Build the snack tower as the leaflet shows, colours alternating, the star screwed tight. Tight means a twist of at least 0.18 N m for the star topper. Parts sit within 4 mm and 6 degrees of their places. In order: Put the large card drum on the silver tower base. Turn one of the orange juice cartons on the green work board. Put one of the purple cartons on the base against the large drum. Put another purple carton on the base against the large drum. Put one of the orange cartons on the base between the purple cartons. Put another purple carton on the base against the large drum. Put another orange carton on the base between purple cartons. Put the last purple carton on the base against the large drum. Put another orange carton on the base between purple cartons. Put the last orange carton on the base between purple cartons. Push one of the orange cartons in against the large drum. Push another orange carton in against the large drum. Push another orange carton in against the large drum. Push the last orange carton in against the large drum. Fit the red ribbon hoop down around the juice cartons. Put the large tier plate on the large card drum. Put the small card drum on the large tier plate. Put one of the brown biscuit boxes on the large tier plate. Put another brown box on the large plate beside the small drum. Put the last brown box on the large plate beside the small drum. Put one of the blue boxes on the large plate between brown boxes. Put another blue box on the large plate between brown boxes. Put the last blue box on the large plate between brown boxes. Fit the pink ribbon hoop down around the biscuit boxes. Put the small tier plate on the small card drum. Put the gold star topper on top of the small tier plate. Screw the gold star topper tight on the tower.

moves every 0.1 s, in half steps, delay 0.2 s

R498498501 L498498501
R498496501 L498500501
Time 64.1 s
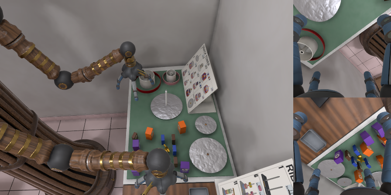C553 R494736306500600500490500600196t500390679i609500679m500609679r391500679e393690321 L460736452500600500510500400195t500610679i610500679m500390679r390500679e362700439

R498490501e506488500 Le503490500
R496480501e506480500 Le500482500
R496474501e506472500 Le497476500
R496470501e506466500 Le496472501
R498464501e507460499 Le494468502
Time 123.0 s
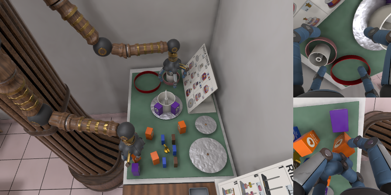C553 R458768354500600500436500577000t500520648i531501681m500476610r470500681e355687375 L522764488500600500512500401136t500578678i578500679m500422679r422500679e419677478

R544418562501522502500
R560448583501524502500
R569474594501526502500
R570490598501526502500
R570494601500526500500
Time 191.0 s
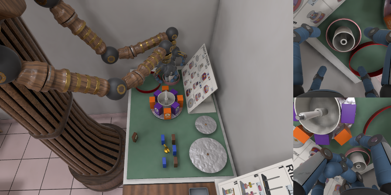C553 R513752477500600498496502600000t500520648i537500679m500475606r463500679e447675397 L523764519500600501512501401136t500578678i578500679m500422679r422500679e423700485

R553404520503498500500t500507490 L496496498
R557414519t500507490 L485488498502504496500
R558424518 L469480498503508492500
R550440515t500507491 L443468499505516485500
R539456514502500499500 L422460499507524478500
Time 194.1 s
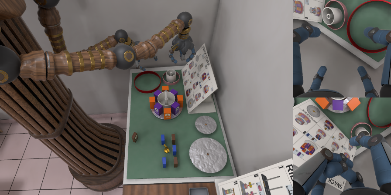C553 R536724486500600500496500600000t500521647i537500679m500476606r463500679e460647414 L478747519548586515470533410136t500578678i578500679m500422679r422500679e344712490

R497546497e498532510 L497546500e504542499
R497540497t500507492e498534507 L496542498e504542499
R497536497t500507492e500534506 L497538497e506542500
R495536497e500534506 L497536497e507542499
R495530497e501532504 L499530498e510542499
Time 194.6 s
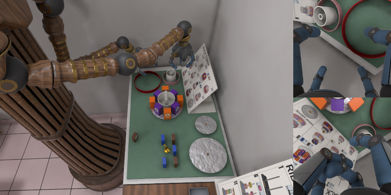C553 R536737486500600500496500600000t500521648i537500679m500475605r463500679e460658415 L478760519548586515470533410136t500578678i578500679m500422679r422500679e344724491

R497516497t500507490e503522503 L499516498e510532499
Rt500507490
hold
Rt500507491
R495498497
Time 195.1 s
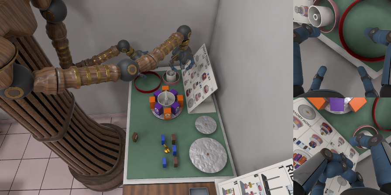C553 R537741486500600500496500600000t500521647i537500679m500476606r463500679e460664414 L478764519548586515470533410136t500578678i578500679m500422679r422500679e345730490

Rt500507492
Rt500497503i509500502m500504517r492500502
Rt500458530i538500505m500537560r463500505
Rt500405535i573500496m500605577r430500498
Rt500362507i579500486m500648547r416500483
Rt500387483i566500477m500631503r433500477
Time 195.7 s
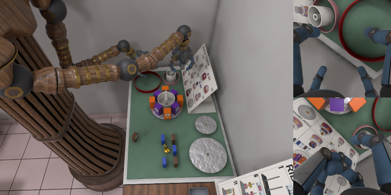C553 R536741486500600500496500600000t500497668i559500684m500487639r442500684e460664414 L478764519548586515470533410136t500578678i578500679m500422679r422500679e345730490

Rt500443480m500576479
Rt500478486m500530484
Rm500510493
hold
Rt500502503i499500500m500500499r501500500
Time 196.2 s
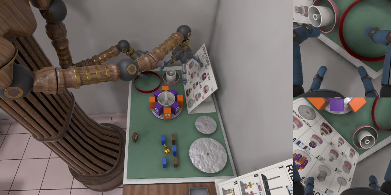C553 R536741486500600500496500600196t500367661i637500662m500636663r363500662e460664414 L478764519548586515470533410136t500578678i578500679m500422679r422500679e345730490

R496512498499500493500t500506505i494500502m500495502r506500502
R494530500495500483500i494500503m500494503r506500503
R493552501491498468500i496500503m500496503r504500503
R493572501487498455500t500497498i499500500m500499500r501500500
R490586501485500447500t500498498i498500501m500498501r502500501
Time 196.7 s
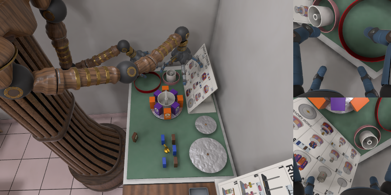C553 R537746486509600497496503600196t500369664i632500665m500632664r368500665e458673411 L478764519548586515470533410136t500578678i578500679m500422679r422500679e345730490

R491588502485500444500t500505502i488500506m500488506r512500506
R491578502489498454500t500501500i499500500m500499500r501500500
R495564497493498471500t500501501i503500498m500502498r497500498
R496542493498500486500t500498500
R498524494m500503498
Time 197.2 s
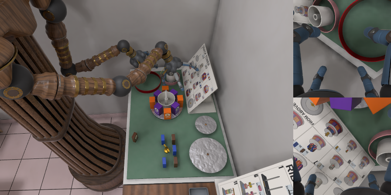C553 R536768487550586486499517599196t500370664i626500668m500626668r374500668e447689409 L478764519548586515470533410136t500578678i578500679m500422679r422500679e345730490

R498508494
R498500494
R498498489
R498498486
R497498484
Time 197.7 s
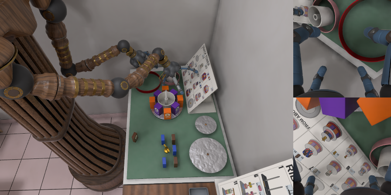C553 R537773485553584485500517599196t500369664i631500665m500629665r369500665e446691408 L478764519548586515470533410136t500578678i578500679m500422679r422500679e345730490

R498498480
R498496480
R497496484
R496498490
hold
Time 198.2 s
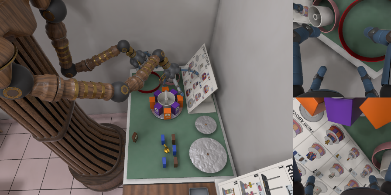C553 R537773481553584486500517599196t500369664i631500665m500629665r369500665e446693403 L478764519548586515470533410136t500578678i578500679m500422679r422500679e345730490

R499498496
hold
Ri500499500
hold
hold
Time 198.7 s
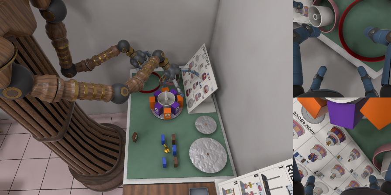C553 R537773480553584485500517599196t500369664i631501665m500629665r369500665e446694403 L478764519548586515470533410136t500578678i578500679m500422679r422500679e345730490

hold
R499498498i500498500
R500498500
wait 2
R498498494
R498498491
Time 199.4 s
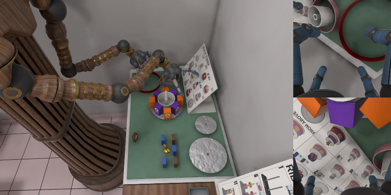C553 R537773481553584485500517599196t500369664i631499665m500629665r369500665e446693403 L478764519548586515470533410136t500578678i578500679m500422679r422500679e345730490

hold
hold
R498498504
R496496511
R489484512502496499500i500501500
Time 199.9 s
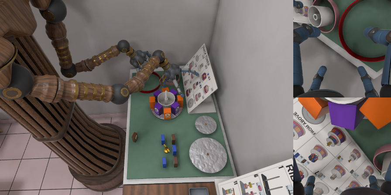C553 R537773480553584485500517599196t500369664i631499665m500629665r369500665e446694403 L478764519548586515470533410136t500578678i578500679m500422679r422500679e345730490

R478470508502494499500
R463456506503492500500
R451442508506490500500e498520459
R443440505506488500500
R439444503506486500500
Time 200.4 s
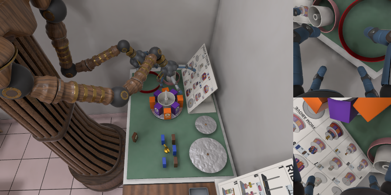C553 R529764484554584491494514599196t500369664i631500665m500629665r369500665e445698396 L478764519548586515470533410136t500578678i578500679m500422679r422500679e345730490

R434450497506486500500
R433454490506486500500
R431470476504484499500
R430490463504484499500
R444518451504486499500
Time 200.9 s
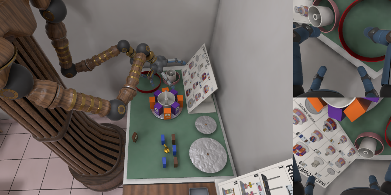C553 R512751482555584504479509597196t500369664i631500665m500629665r369500665e438708382 L478764519548586515470533410136t500578678i578500679m500422679r422500679e345730490

R456544443504486499500
R465562445504482499500m504504498e425548433 Li506498499
R484564445505484496500m502503498
R493560450503488497500m501501499
R494552460503490497500m501501500
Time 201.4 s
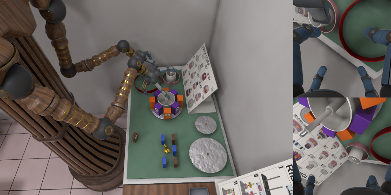C553 R502762468555582516466504594196t500369664i631500665m499630665r369500665e419722364 L478764519548586515470533410136t500578678i578500679m500422679r422500679e345730490

R498536473
R500520484502498499500 Li499500500
R502508490
R503502495
R506500498
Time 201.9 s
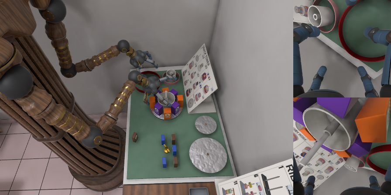C553 R502771462555581521461503592196t500369664i631500665m500631665r369500665e408726360 L478764519548586515470533410136t500578678i579500679m500422679r422500679e345730490

R511498498
R513496497
R513496497
R510498499
R510498499
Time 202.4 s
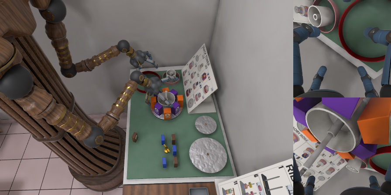C553 R505771462555581520462503592196t500369664i631500665m500631665r369500665e411725360 L478764519548586515470533410136t500578678i578500679m500422679r422500679e345730490

R506498498
R503498497
hold
hold
R499500498i499499500
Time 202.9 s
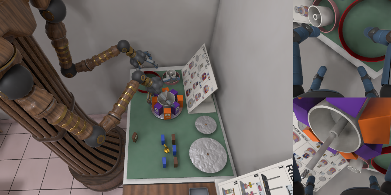C553 R507771462555581520462503592196t500369664i631500665m500631665r369500665e413724360 L478764519548586515470533410136t500578678i578500679m500422679r422500679e345730490

hold
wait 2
R495498497i501499500
R490496495501500502500
R489484488507504505500i501500500
R492468478516510510500
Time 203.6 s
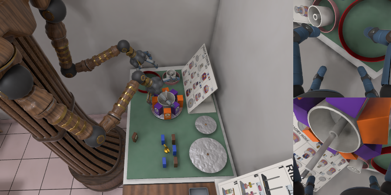C553 R506771462554582520462502592196t500369664i631499665m500631665r369500665e412724360 L478764519548586515470533410136t500578678i578500679m500422679r422500679e345730490

R495450464528518520500
R502438453536526529500
R515448444542532535500
R529468440541534538500
R543504446540532542500 L499498498
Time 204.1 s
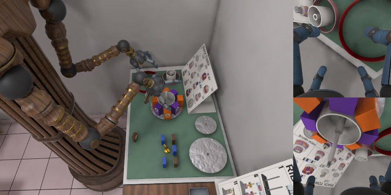C553 R506759452542584534484470594196t500369664i631500665m500631665r369500665e405727357 L478764519548586515470533410136t500578678i578500679m500422679r422500679e345730490

R549538459537532542500
R546552476531528539500
R535554488526522533500
R523540493517514522500
R513526497509508511500
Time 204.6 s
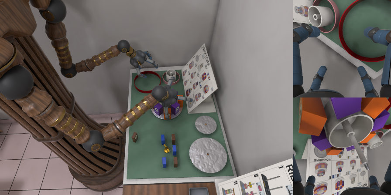C553 R518768444523582552526443578196t500369664i631500665m500631665r369500665e413724354 L478764519548586516470533410136t500578678i578500679m500422679r422500679e345730490

R503512500504504505500
R497504503
R499498508
R501498513
R499500511
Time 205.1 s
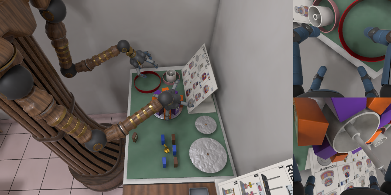C553 R519771445520581555532442575196t500369664i631500665m500631665r369500665e415723354 L478764519548586516470533410136t500578678i578500679m500422679r422500679e345730490

R498500513
R498498513t500501501e509496498
R496498511e507496496
R497498505t500502501
R498498504
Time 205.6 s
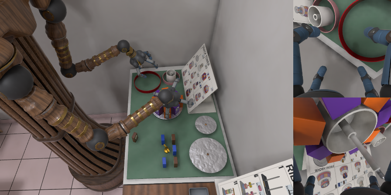C553 R519771448520582554532442575196t500368664i631500665m500631665r369500665e417722354 L478764519548586516470533410136t500578678i578500679m500422679r422500679e345730490

Rt500502501
hold
hold
R497498500
R497498503t500501501
hold
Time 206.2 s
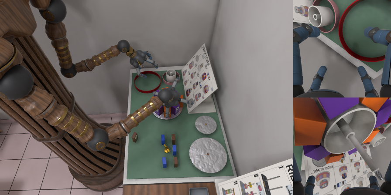C553 R519771449520581554532442575196t500369664i631500665m500631665r369500665e417722354 L478764519548586515470533410136t500578678i578500679m500422679r422500679e345730490

hold
hold
R499498496
R498498491500500500500
R496496495490494506500
R494494502481484514500t500499500
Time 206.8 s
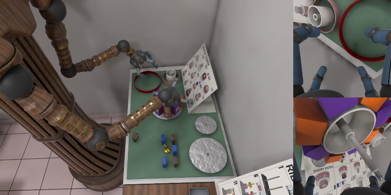C553 R519771448520582554532442575196t500370665i631500665m500631665r369500665e417722354 L478764519548586515470533410136t500578678i578500679m500422679r422500679e345730490

R494494505472476522500t500499499
R491496505464470529500
R491494508462468533500
R491494508467468535500
R491494508472470532500
